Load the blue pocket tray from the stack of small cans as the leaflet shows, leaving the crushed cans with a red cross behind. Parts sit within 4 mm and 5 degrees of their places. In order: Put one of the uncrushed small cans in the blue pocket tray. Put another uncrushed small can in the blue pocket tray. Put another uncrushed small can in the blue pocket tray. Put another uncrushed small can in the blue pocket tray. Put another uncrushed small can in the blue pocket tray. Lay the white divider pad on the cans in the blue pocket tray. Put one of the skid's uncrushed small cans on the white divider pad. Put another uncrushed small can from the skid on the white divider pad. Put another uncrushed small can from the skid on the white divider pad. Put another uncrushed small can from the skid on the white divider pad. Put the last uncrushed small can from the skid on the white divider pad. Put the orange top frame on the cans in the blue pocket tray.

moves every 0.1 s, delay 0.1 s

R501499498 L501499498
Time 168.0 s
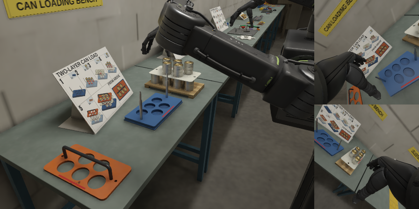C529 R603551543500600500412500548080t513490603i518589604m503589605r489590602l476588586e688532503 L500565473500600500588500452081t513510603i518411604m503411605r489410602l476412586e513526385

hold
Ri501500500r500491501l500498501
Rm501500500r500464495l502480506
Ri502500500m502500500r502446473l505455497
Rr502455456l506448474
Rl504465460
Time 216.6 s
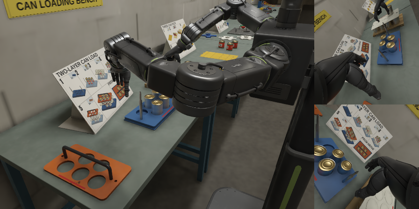C529 R519600530500600500402500521064t512501605i520578605m505578606r492534555l482533550e602532566 L471587436500600500521500402081t513510603i518411604m503410605r489410602l476412586e521550356

R543490555500503500500e562509516
R542494555
R541497553500502499500
R537501548e549525506
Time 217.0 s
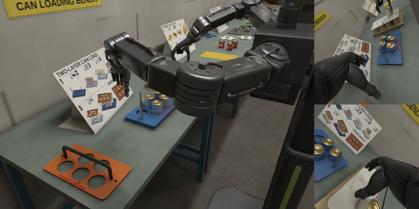C529 R532595549499600500403499524066t512500605i520579605m505579606r492534555l482533550e624535572 L471587436500600500521500402081t513510603i518411604m503410605r489410602l476412586e521550356

R532506542
R524512531501501499500
R516516520
R508512509
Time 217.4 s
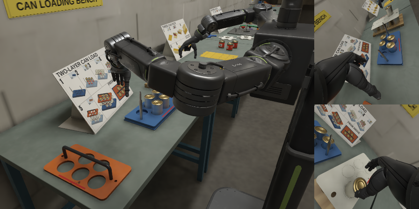C529 R543597564500600500403500525066t512500605i520579605m505579606r492534555l482533550e639543574 L471587436500600500521500402081t513510603i518411604m503410605r489410602l476412586e521550356

hold
R502502501
hold
hold
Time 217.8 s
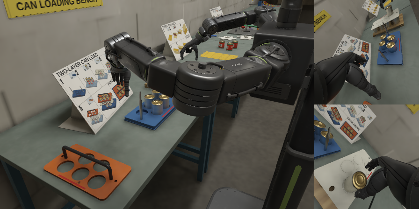C529 R545600566500600500403500526066t512500605i520579605m505579606r492534555l482533550e641545574 L471587436500600500521500402081t513510603i518411604m503410605r489410602l476412586e521550356

hold
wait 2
R500499498
hold
hold
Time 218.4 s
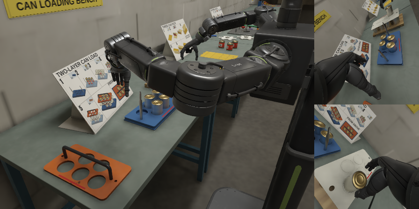C529 R545600566500600500403500526066t512500605i520579605m505579606r492534555l482533550e641545574 L471587436500600500521500402081t513510603i518411604m503410605r489410602l476412586e521550356

hold
hold
R500504499
R500509499499500501500
R500515500
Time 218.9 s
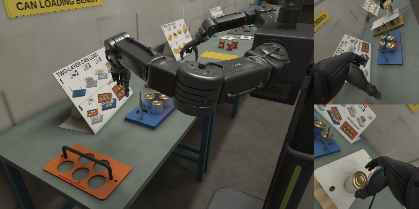C529 R545602566500600500403500526066t512500605i520579605m505579606r492534555l482533550e640545574 L471587436500600500521500402081t513510603i518411604m503410605r489410602l476412586e521550356

R500517500
R501517500
R501513500
R501508500
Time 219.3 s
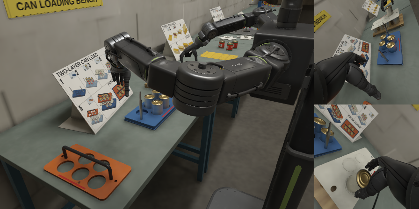C529 R544607566500600500403500526066t512500605i520579605m505579606r492534555l482533550e640546574 L471587436500600500521500402081t513510603i518411604m503410605r489410602l476412586e521550356

hold
R501501499
Rt500503500i500497500m500498500
Rt500508500i500492500m500492500
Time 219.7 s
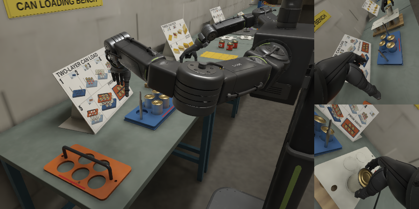C529 R544608566500600500403500526066t512500605i520578605m505579606r492534555l482533550e640547574 L471587436500600500521500402081t513510603i518411604m503410605r489410602l476412586e521550356

Rt500512500i500488500m500488500
Rt500512500i500488500m500488500
Rt500511500i500488500m500488500
Rt501506500i500498500m500498499
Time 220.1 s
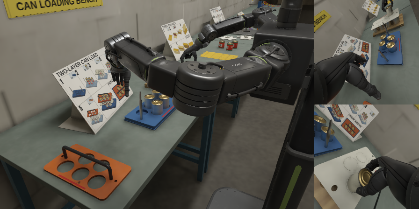C529 R544608566500600500403500526049t512507605i520569606m505570606r492534555l482533550e640547574 L471587436500600500521500402081t513510603i518411604m503410605r489410602l476412586e521550356

Rt502520498i499493499m500493498r500500498l501500498
Rt503533493i498488498m500488496
R501498499t503535492i498485498m500485496r500500497
R500491497t502534491i498482497m500483495l501500498
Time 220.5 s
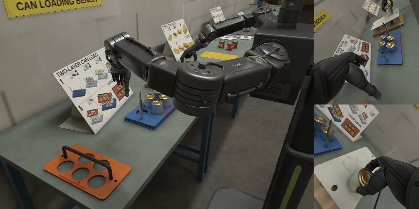C529 R545608566500600500403500526047t513509605i520569606m505569606r492534554l482533549e640547574 L471587436500600500521500402081t513510603i518411604m503410605r489410602l476412586e521550356

R498484493t502534491m500482495r500500498
R494478481500501500500r500500498l500500498
R490476468500503500500r500500498l500500498
R485479454500505500500
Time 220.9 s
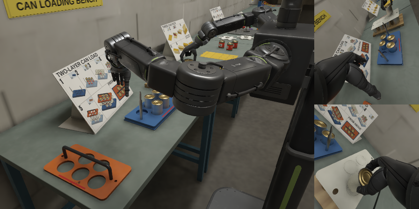C529 R543603563500600499404500526046t513510605i520568606m505569605r492534551l483533547e639546574 L471587436500600500521500402081t513510603i518411604m503410605r489410602l476412586e521550356

R482482445500506500500r500500498l500500498
R480487440500506500500e449480494
R480491438500507500500e443479490
R477495438500508500500r500501498l500501499e436480485
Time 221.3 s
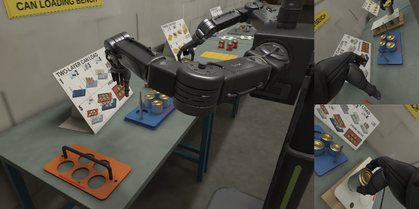C529 R537598544500600500406500533046t513510605i520568606m505569605r492534549l482533545e627540574 L471587436500600500521500402081t513510603i518411604m503410605r489410602l476412586e521550356

R473498438500508500500e430484479
R468502441500509500500e427488472
R465505443499509501500e427486462
R461508446499510501500r500501499l500501499e431483455
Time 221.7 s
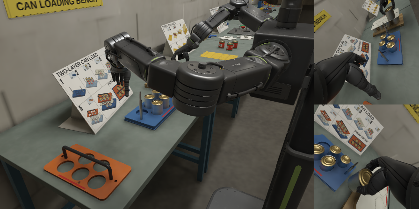C529 R527598524501600500410500543046t513510605i520568606m505569605r492535548l482534544e604534567 L471587436500600500521500402081t513510603i518411604m503410605r489410602l476412586e521549356

R458509449500510501500e434482446
R456508452500510501500e440490444
R454506454500509501500e446500444
R450504458500508501500e453509447
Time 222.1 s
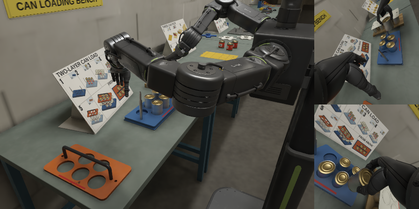C529 R512601506500600500415500553046t513510605i520568606m505569605r492535547l482535543e581529550 L471587436500600500521500402081t513510603i518411604m503410605r489410602l476412586e521550356

R447503462500508501500e457516447
R444505466500507501500e461528450
R445511469499506501500e465544455
R452524475499505501500e470560461
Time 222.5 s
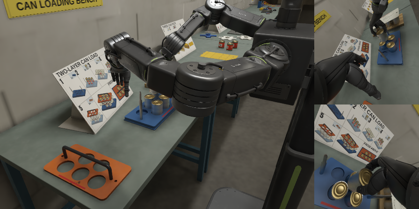C529 R493603492501600500421501561046t513510605i520568606m505569605r492535547l482535543e565533531 L471587436500600500521500402081t513510603i518411604m503410605r489410602l476412586e521549356

R462537482e478565467
R476544490e487562476 Le499501501
R487544495e494555484
R495536500e499541492
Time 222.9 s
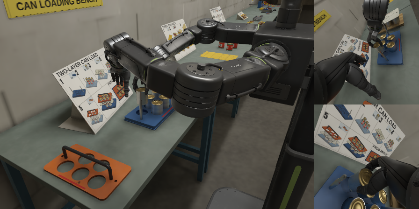C529 R481615485501600499423502564046t513510605i520568606m505569605r492535547l482535543e557553519 L471587436500600500521500402081t513510603i518411604m503410605r489410602l476412586e521550356

R500527502e500530495
R501516503
hold
hold
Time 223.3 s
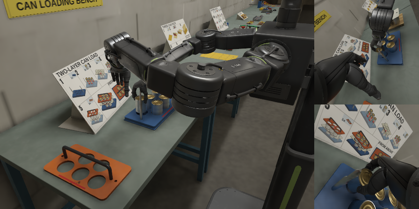C529 R480624485500600499423501564046t513510605i520568606m505569605r492535547l482535543e557564517 L471587436500600500521500402081t513510603i518411604m503410605r489410602l476412586e521550356

hold
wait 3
R502498502
hold
hold
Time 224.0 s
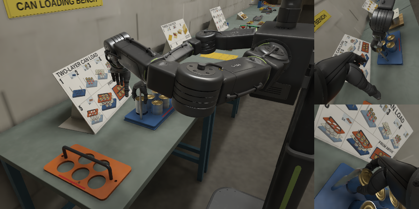C529 R480625485500600499423501564046t513510605i520568606m505569605r492535547l482535543e557565518 L471587436500600500521500402081t513510603i518411604m503410605r489410602l476412586e521550356

R502498501
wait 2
R503502499
R504505498
R504509498
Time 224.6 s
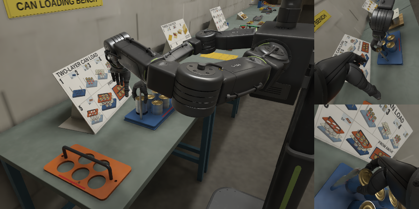C529 R480625485500600499423501564046t513510605i520568606m505569605r492535547l482535543e557565518 L471587436500600500521500402081t513510603i518411604m503410605r489410602l476412586e521550356

R503510499e501512497
R502510500e501515496
R502509501e500513496
R502506501e500509497
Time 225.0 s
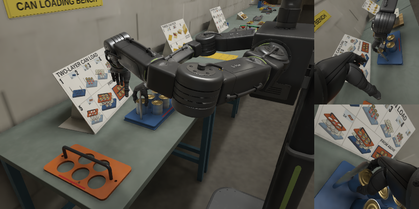C529 R480629485500600499423501564046t513510605i520568606m505569605r492535547l482535543e558569517 L471587436500600500521500402081t513510603i518411604m503410605r489410602l476412586e521550356

hold
hold
hold
Rt501526495i499486498m500486497r500501500
Rt500509499i500495499m500495499r500501500
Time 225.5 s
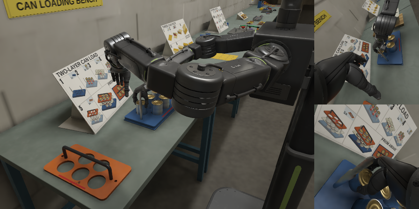C529 R480630485500600499423500564046t513510605i520568606m505569605r492535547l482535543e558570517 L471587436500600500521500402081t513510603i518411604m503410605r489410602l476412586e521550356

Rt500499500i500501500m500501500r500499500
Rt500499500i500502500r500499500
Rt500499500i499502500m500502500
Rt500499500i500503500m500502500
Rt500495500i500505500m500506500r500500501l500500501
